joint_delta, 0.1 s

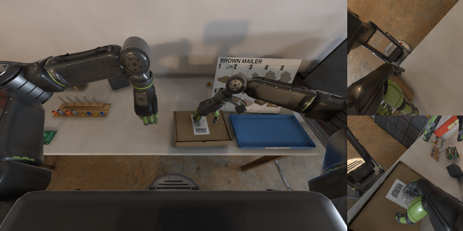R joints 79 51 -91 105 103 -65 -42, 398 -160 806, -9 -17 -98, -5 98 -17, 60, tips 15 10 125, 21 84 125, 4 85 125, -13 84 121, -27 87 109. L joints 90 33 -79 117 97 -100 -105, 394 99 931, 56 -10 -82, 81 -14 57, 96, tips 15 12 123, 21 -106 124, 4 -106 125, -13 -107 122, -28 -104 103. Torso joints 340. Base. Head 0 55. Camera 94 0 1298, 57 0 -82, 0 -100 0

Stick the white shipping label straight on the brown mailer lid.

R489498497494494509494501t500500500i500500500m500499500r500500500 L499499499498499500498499t500500500i500500501m500500501r500501500l500499500 B500500500 E500500
